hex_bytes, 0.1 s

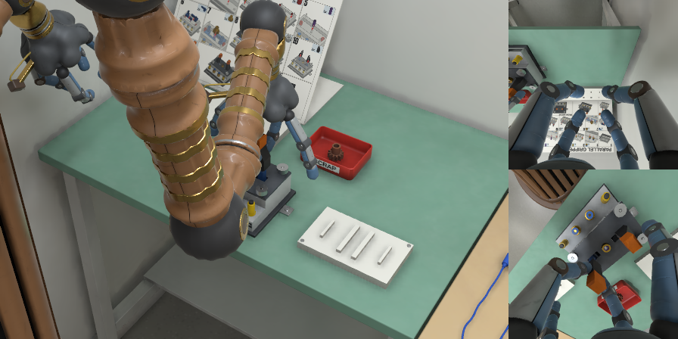R 18 971 1166, 0 100 0, 56 0 83, 17, tips 0 -17 178, 115 0 177, 0 19 178, -115 0 177. L -333 881 1279, 26 88 39, -94 33 -12, 50, tips 0 35 179, 35 0 179, 0 -35 179, -34 0 179. Base. Camera 1102, 0 66 75, 100 0 0

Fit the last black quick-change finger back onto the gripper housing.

7FA7F480D800800800FD2800800800800800800800800800800800800800800800800800800BFA800800800800800800800800800800800800800800800
